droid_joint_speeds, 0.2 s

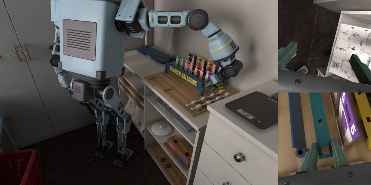R joints -28 104 -49 62 31 71 21, 171 -684 848, 33 51 -79, 84 -54 0, 28. L joints 1 26 -47 46 -138 -21 -115, 132 298 441, 55 -22 -80, 66 -48 58, 110. Torso joints 473. Base. Camera -876 -774 1435, 73 40 -55, 47 -88 -3

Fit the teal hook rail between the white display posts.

[0.07, 0.12, -0.17, 0.10, 0.12, 0.04, -0.06, 1.00, 0.00, 0.00, 0.00, 0.00, 0.00, 0.00, 0.00, 0.00, 0.000, 0.000, 0.000, 0.00]
